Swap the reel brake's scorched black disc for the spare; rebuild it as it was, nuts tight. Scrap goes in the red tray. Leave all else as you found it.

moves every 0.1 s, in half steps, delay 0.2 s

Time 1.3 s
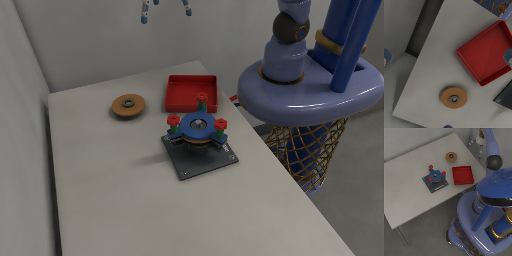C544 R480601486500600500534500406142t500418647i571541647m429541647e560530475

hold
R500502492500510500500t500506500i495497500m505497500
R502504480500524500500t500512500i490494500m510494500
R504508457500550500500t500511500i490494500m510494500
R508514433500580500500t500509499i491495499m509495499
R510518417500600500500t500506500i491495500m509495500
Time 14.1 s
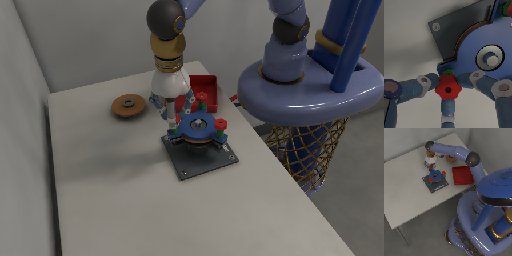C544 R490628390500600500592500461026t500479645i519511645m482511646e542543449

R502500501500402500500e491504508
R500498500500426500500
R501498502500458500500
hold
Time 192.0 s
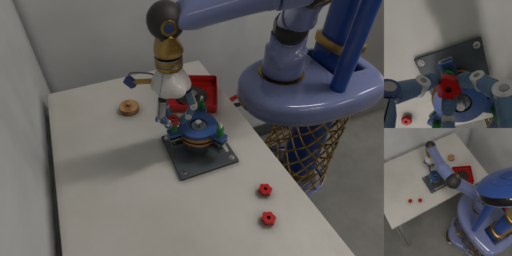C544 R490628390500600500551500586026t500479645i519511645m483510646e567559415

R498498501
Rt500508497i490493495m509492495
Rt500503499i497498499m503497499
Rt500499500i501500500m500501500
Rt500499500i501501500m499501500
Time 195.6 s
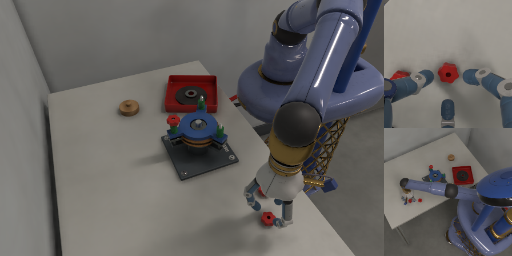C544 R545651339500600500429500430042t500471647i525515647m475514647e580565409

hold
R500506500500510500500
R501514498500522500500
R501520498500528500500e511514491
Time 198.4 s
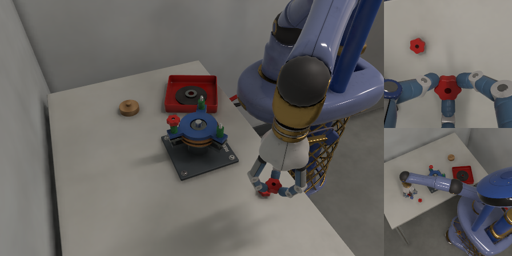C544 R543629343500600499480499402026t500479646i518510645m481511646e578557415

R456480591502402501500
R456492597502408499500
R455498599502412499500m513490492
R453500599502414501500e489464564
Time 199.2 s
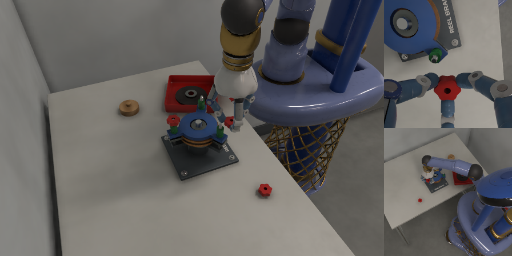C544 R524621382500600499594499467026t500479646i517510645m481511645e569536444

R455498595502416501500
R459498588502424501500
R465502575502434501500
R475508549502456501500
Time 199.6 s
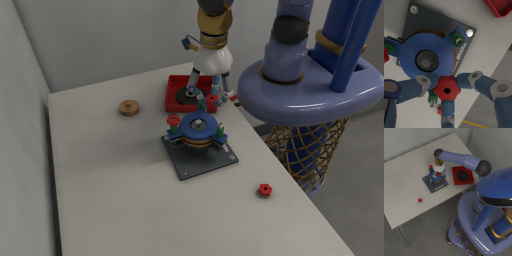C544 R513621403500600500596500529026t500479646i517510645m481511645e567532457

R486514525500478500500e487500515
R495510509500490500500e488500513
hold
hold
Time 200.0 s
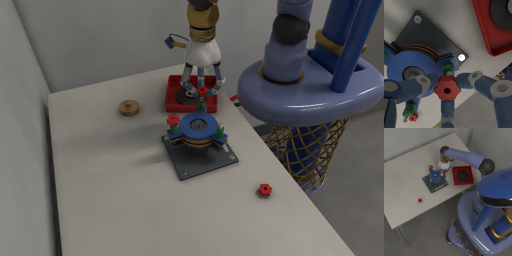C544 R508623413500600500584500555026t500479646i517510645m481511645e566531462

hold
R499504502
R499510502
R500512500
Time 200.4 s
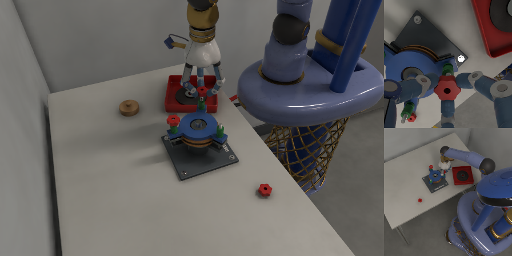C544 R509623413500600500583500556026t500479646i517510645m481511645e565531463

R500510500
R500506500
hold
hold
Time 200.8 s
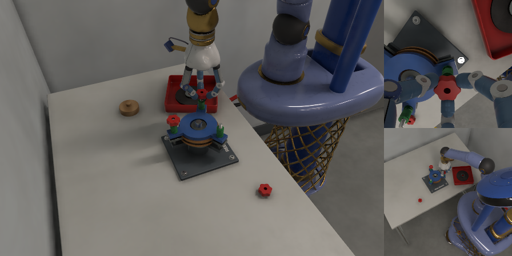C544 R508626413500600500583500556026t500479646i517510645m481511645e565531462

R500506500
R500512500500504500500
R500508500500520500500
R500502500500540500500
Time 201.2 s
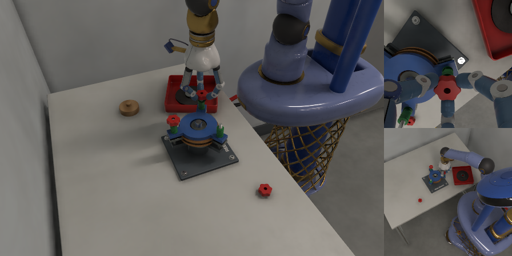C544 R508627413500600500583500555026t500479646i517510645m481511645e564531462

R500502500500570500500
R500502500500598500500i487494494m512490494
R500502500500610500500
R501502498500612500500
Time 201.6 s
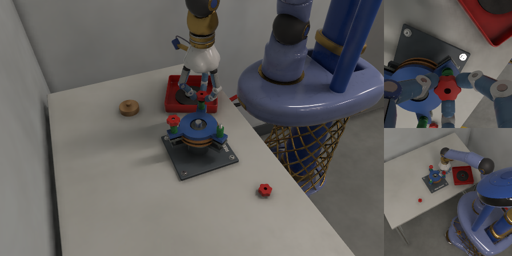C544 R509627413500600500598500518026t500479645i517509645m481511645e564531462

R499502498500612500500
R498502499500614500500
R498502499501614498500
R498502499501612498500
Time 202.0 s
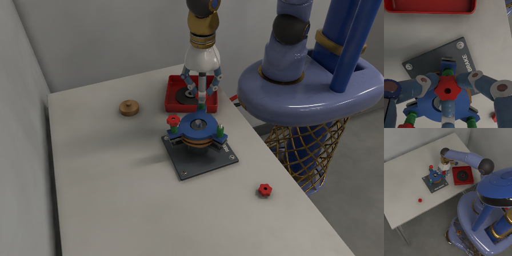C544 R509627413500600500579500439026t500479645i518510645m481511645e565531461

R498502499500612500500
R498502499500612500500
R498500499500612500500
R498500501500614500500
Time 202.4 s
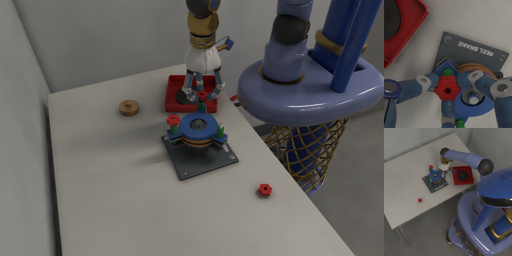C544 R509627413500600500506500400026t500479645i518509645m481511645e566531460

R498502501500614500500
R498502501500612500500i486495493m512489493
R498500501500612500500
R499500502500612500500e509500490
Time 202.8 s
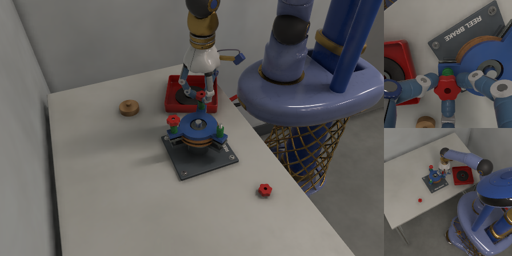C544 R509627412500600500429500430026t500479645i518509645m481511645e566531459

R499500502500612500500
R499500502500612500500
R499500502500612500500
R499500502500612500500
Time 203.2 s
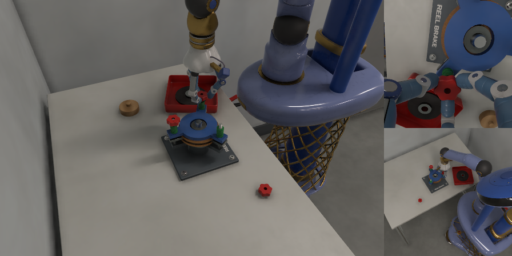C544 R508627412500600500400500507026t500479645i517510645m481511645e567531457

R499500502500612500500
R501500502502612501500i487495494
R502500501502612501500
R502500501500612500500
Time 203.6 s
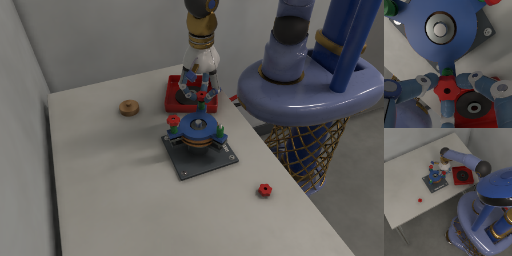C544 R508627413500600500439500580026t500479646i517510645m481510645e568532456

R502500501499612502500
R502500501500608500500e512502487
R502500501500592500500
R502500499500570500500
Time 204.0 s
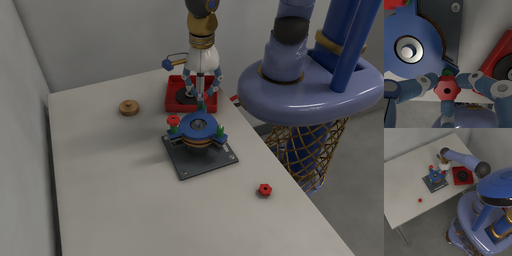C544 R508627413500600500520500598026t500479646i517510645m481510645e569532455

R501500498500540500500
hold
hold
hold
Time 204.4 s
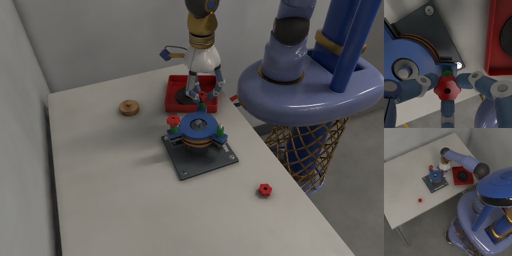C544 R508627413500600500559500580026t500479645i517510645m481511645e571532453

Rt500506498i494497498m506494497
Rt500501500i499500500m501500500
Rt500499500i501500500m499500500
R501502498500494500500t500498500i501501500m499500500
R500502500500462500500t500498500i501501500m498500500
R500500500500426500500t500497500i502501500m497501500
R500498500500402500500i502501499
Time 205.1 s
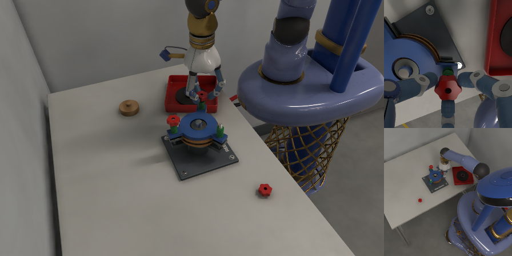C544 R508628413500600500555500584031t500477646i519511646m480512645e571532453

R501498498500388500500m499501500
R500500500500384500500t500498500i503502500m499501500
R499500502500384500500i503502501m499501501
R500500500500384500500t500498501i503501501m498501501
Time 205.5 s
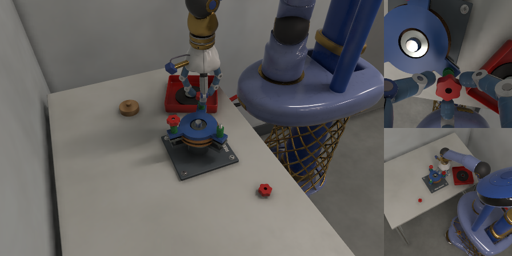C544 R508627412500600500482500598035t500474646i521513645m477513646e570532455

R500498500500382500500i502501501m498501501
R502498501500382500500
R502500501500382500500t500499500m499501500
R500500500501382498500
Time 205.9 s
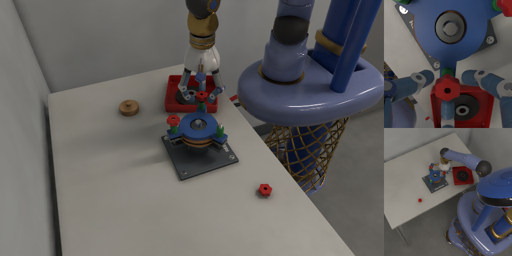C544 R508627412499600500412499548040t500472647i524514646m476514646e568531457

R498500499501384498500
R500500500500384500500
R500498500500382500500
R499498502500382500500
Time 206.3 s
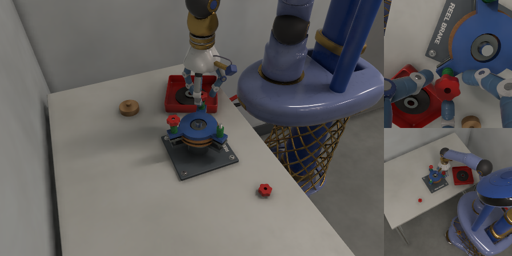C544 R508627412500600500408500462042t500471647i524514647m475514646e567531458

R500500500500382500500
R500500500500382500500e501502498
R500498500500384500500
R500498500500384500500
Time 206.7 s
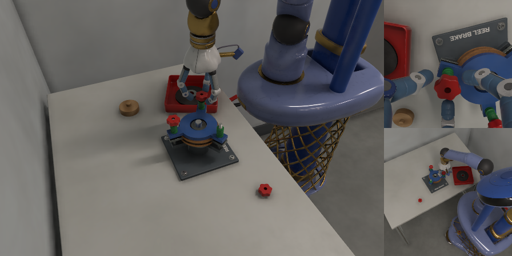C544 R509627412500600500473500404042t500471647i524514647m475514646e566531460

R499500502500382500500
R500500500500382500500
R500500500502382501500
R500500500502382501500
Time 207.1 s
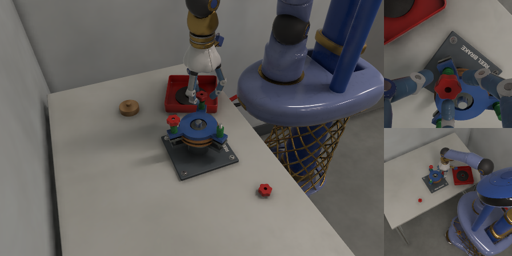C544 R509627413500600499558499418042t500471647i524514647m475514646e565531461

R500500500500386500500t500503500i498498500m502499500
R500498500500396500500t500509500i493496500m507496500
R500498500500412500500t500502500i498499500m502499500
R500500500500448500500t500506498i492496497m507496497
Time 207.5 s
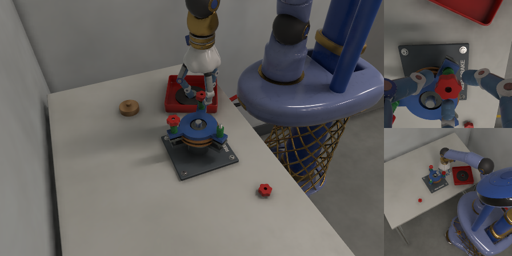C544 R509627413500600500600500492039t500473647i524514647m476514646e564531461

Rt500504500i497498500m503498500
Ri499499500
R500500500500506500500t500501499i497498499m502499499
R500500500500536500500t500506496i490494495m509495495
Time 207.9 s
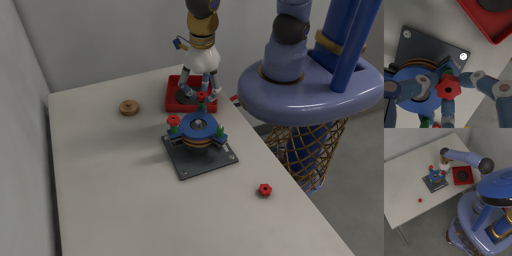C544 R508627413500600500597500524029t500478647i519512646m480511646e564531462

R500500500500572500500t500511494i484491492m514492492
R500500500500598500500i484492492m514491493
R500500500500612500500
R500498500500618500500
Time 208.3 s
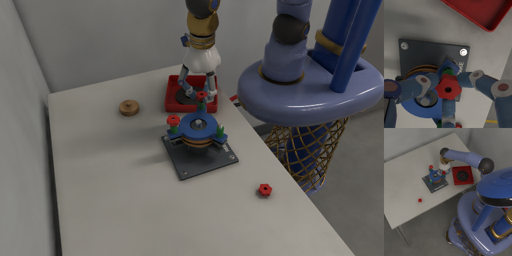C544 R509627413500600500599500487027t500479645i519510646m482512645e564531462

R500498500500618500500i485494493m512491494
R500498500500618500500
R500500500500618500500e509500492
R500500500500618500500
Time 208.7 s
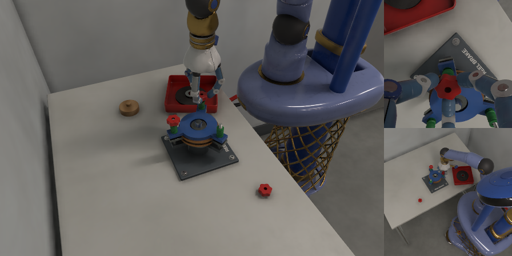C544 R509627413500600500552500415026t500479645i518510646m482511645e565531461

R500498500500618500500
R500498500500618500500
R500498500500618500500
R500498500500616500500
